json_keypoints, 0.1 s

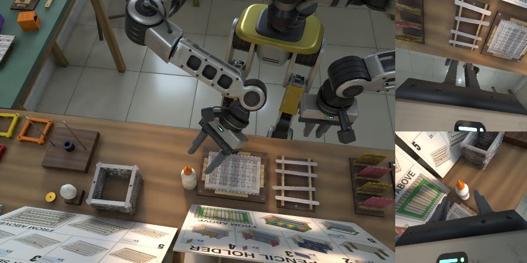R 524 -85 112, 59 -38 -71, -54 -84 0, 58. L 382 156 152, 0 0 -100, 21 -98 0, 18. Base. Camera 809 28 807, -45 -19 -87, -34 94 -3
{"right": {"points": [453.0, -38.6, 197.0, 544.8, -52.0, 111.6, 502.7, -117.2, 111.7]}, "left": {"points": [382.1, 156.9, 272.2, 386.3, 137.6, 152.3, 378.3, 175.1, 152.1]}, "base": [0.0, 0.0, 0.000]}

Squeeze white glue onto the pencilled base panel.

{"right": {"points": [458.0, -43.3, 158.5, 559.6, -62.7, 86.4, 517.6, -127.8, 86.3]}, "left": {"points": [382.1, 156.9, 272.1, 386.4, 137.6, 152.2, 378.3, 175.1, 152.0]}, "base": [0.0, -0.1, 0.000]}
